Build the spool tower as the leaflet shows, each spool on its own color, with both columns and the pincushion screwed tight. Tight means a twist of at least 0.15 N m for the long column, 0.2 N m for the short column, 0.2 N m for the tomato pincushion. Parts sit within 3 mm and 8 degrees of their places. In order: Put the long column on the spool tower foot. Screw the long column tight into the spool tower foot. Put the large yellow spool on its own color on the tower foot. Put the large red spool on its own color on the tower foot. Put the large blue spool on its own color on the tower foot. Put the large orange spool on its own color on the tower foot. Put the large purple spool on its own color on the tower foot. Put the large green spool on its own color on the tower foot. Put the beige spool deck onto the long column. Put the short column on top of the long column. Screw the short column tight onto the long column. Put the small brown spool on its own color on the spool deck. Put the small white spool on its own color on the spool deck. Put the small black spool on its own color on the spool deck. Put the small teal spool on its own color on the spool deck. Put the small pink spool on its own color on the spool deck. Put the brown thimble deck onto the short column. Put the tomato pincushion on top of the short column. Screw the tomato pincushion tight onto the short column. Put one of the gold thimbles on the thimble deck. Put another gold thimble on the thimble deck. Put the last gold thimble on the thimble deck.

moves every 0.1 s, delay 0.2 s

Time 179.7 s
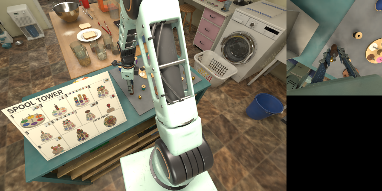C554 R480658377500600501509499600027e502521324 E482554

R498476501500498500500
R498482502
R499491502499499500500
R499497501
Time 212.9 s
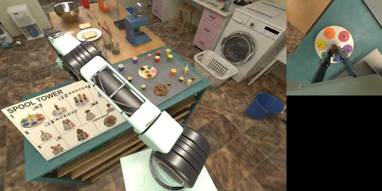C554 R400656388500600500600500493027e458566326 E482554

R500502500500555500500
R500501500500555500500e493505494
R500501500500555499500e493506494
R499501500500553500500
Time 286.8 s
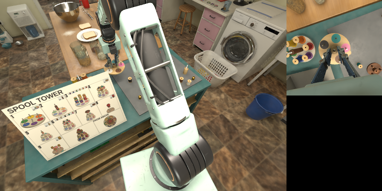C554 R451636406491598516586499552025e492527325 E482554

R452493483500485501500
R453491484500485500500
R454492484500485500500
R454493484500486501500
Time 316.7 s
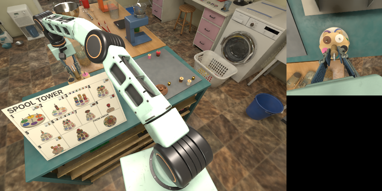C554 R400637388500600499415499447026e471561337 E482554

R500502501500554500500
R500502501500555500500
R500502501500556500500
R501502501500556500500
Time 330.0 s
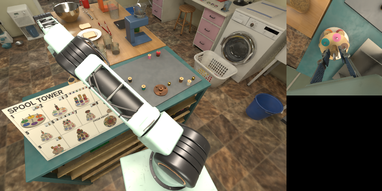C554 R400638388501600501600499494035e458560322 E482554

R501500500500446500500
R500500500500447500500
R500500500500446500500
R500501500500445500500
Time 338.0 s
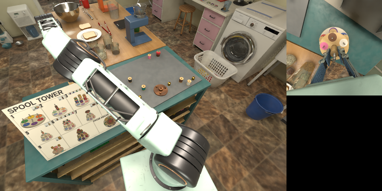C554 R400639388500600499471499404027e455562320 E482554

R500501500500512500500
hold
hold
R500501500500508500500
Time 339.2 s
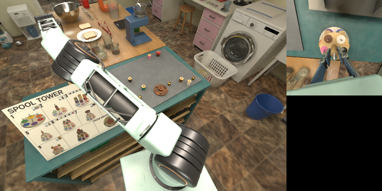C554 R400639388500600499438499421027e455562320 E482554

R500499500500483500500
R500500500500466500500e500503501
R500500500500456500500e500503502
R500500500500453500500e502500503
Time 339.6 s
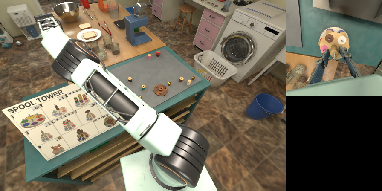C554 R400638388500600499454499411041e455562320 E482554

R500499500500456500500e502498503
R500500500500466500465
R500501500500480500500
R500502500
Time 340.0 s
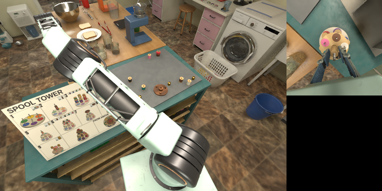C554 R400638388501600499518499402033e456562321 E482554

hold
R499503500500502500500
R499502500500510500500
R500502500500519500500
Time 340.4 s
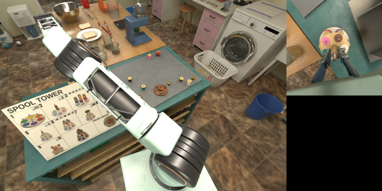C554 R400638388500600500528500404026e456562321 E482554

R500502500500524500500
R500502500500525500500
R500501500500525500500
R500501500500524500500
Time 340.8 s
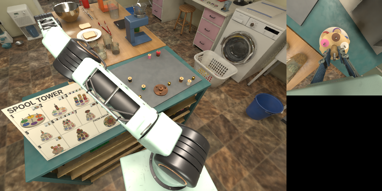C554 R400638388500600500502500400027e456561321 E482554

R500501500500524500500
R500501500500522500500
R500500500500514500500
hold
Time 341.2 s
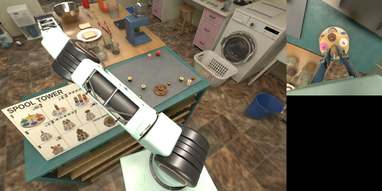C554 R400638388500600500463500407026e455562320 E482554

hold
hold
R500500500
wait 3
R500500500500521500500
R500500500500538500500
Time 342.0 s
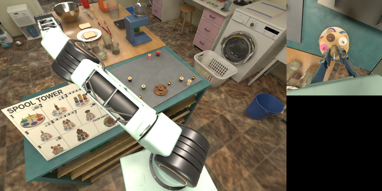C554 R400638388500600500459500409026e455562320 E482554

R500500500500528500500
R500500500500509500500
hold
hold
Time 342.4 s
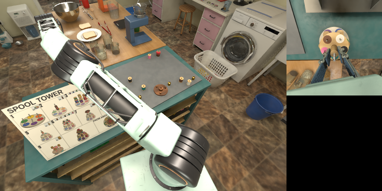C554 R400638388500600500430499429027e455562319 E482554

R500499500500501500514
R500497500500501500508
R500490500
R501484501
R501479501
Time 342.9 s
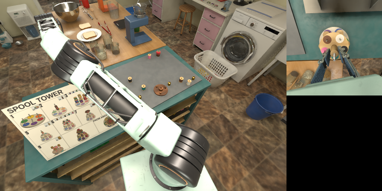C554 R400638388500600500429499430035e455562319 E482554

R500477500
R500475500
R501475501e503502506
R507475501e503496502
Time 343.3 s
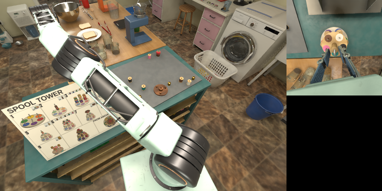C554 R400629388500600500429499430035e456560320 E482554

R514478501499499500505e504484495
R528483501
R541491502500498500500
R549500501500496499500
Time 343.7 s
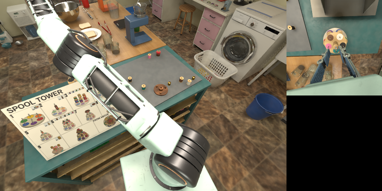C554 R403618389500600499429499429036e458556320 E482554

R552506503500495499500
R552510504500494499500
R553512505500493499500
R553512505500493499500
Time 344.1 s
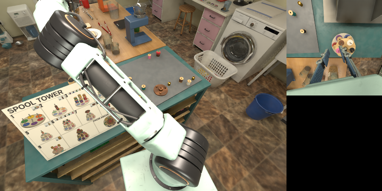C554 R423618390499600499433499426040e462540312 E482554

R553511506500493499500
R553512506500492499500
R553513505500492500500
R552513504500492500500e514492506
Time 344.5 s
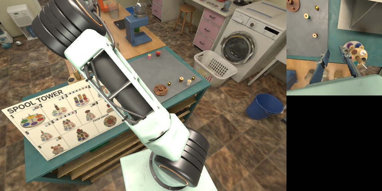C554 R447623393500600499441499419040e469532311 E482554

R552512505500493499500
R551512505500493499500
R551513505500492499500
R552514504500492499500
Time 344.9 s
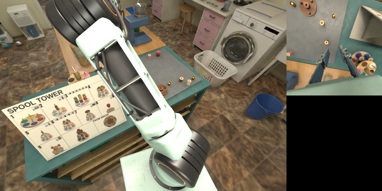C554 R473630396500600499453499412040e478527315 E482554

R551514503500493500500
R552514504500493500500
R552513506500492500500
R551513506500492500500
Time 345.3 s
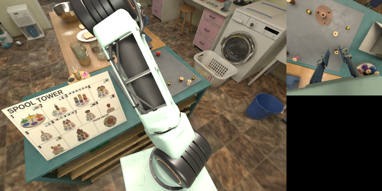C554 R493635397500600499462499407040e484526320 E482554

R552513504501493499500
R552512504501493499500
R550511505500492500500
R551512505500493500500
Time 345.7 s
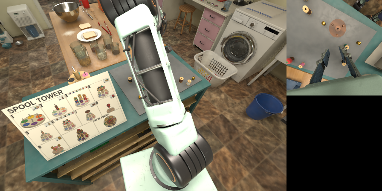C554 R516641400500600499473499404040e494527327 E482554

R553512504500494500500
R553512503501494500500
R553514503501495499500
R550516503500497499500e525516517
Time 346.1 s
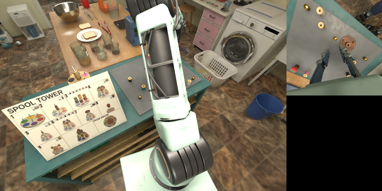C554 R541647403500600499485499401040e509532337 E482554

R542517504500498500500e523518515
R529517503e517514511
R516516501
R505509500
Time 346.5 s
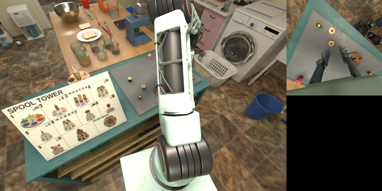C554 R560653404500600498490499401040e518538343 E482554

hold
hold
R500500500
R500501500
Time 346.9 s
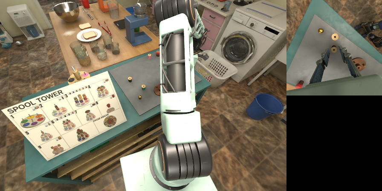C554 R564657405500600499490499401040e521540345 E482554

R498508501
R497516502
R498519502
R499517501500500500477
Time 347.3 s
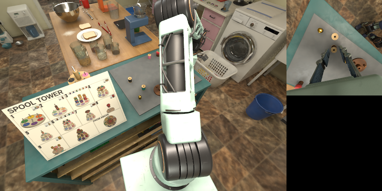C554 R564660405500600499490499401040e521541346 E482554

R500511500
R500505501
hold
hold
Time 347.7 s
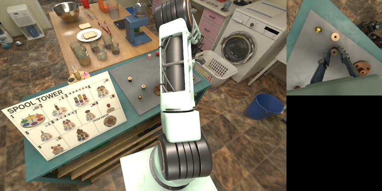C554 R563666406500600499490499401025e521545348 E482554

R499494500
R498486499
R492481498
R484481498
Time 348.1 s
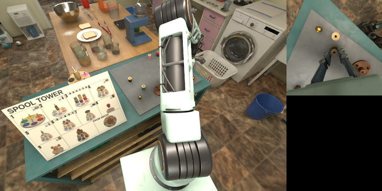C554 R563664406500600499490499400025e521545348 E482554

R481485498
R483491497
R490496498
hold
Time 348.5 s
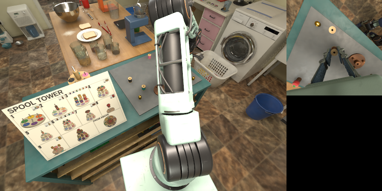C554 R557657405500600499490499400025e517539344 E482554

R499500501
hold
R500500500
hold
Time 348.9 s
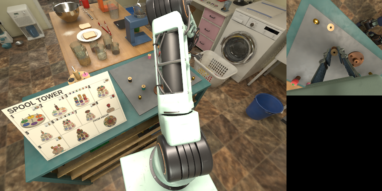C554 R555657404500600499490499401025e515538343 E482554

R495498499
R483495498
R470492497
R459491496
R452491495
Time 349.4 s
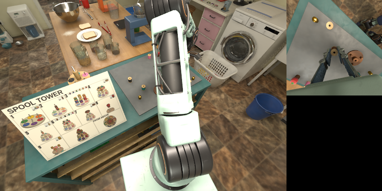C554 R551656404500600499490499400025e513537342 E482554

R450491495
R449491495
R450491494
R449490494
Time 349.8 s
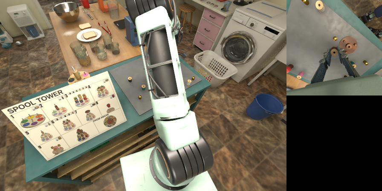C554 R529651401501600499490499401025e500531333 E482554

R448490494e474496483
R448491494
R449491493500501500500
R450490493
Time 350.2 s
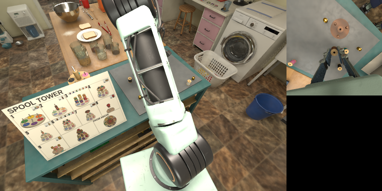C554 R509647398501600499490499400025e491529328 E482554

R450491493
R451492494
R451492495
R452491495
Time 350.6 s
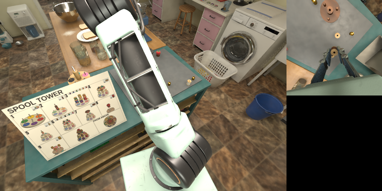C554 R486643395501600499489500401025e482528320 E482554

R451491495
R451491494
R449492493
R448493493
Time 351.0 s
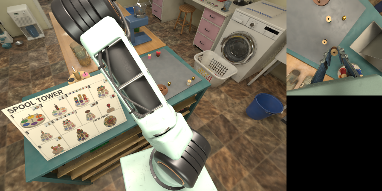C554 R462639392501600499489499401025e473530314 E482554

R449493494
R450493495500501501500
R452492495
R452492494
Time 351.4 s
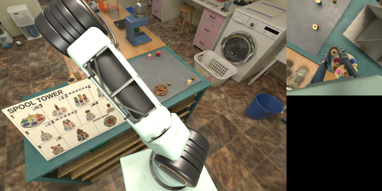C554 R442636389501600499489499401025e468534312 E482554

R452493493
R458497494
R468503495
R479508497
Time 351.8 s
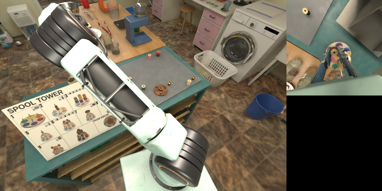C554 R421632385501600499488499401025e461541311 E482554

R490509499
R497507500
R500504500
hold
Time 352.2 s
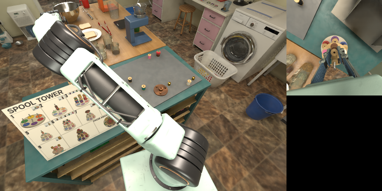C554 R411635384501600499488499401025e458547312 E482554

hold
hold
R500501501
R499503501
R499506500
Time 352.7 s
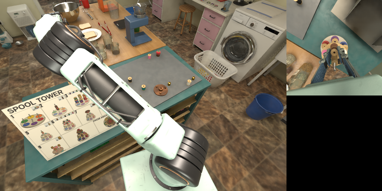C554 R411636384500600499488499401025e458547312 E482554

R500508500e496505498
R500511500
R500513500
R500512500
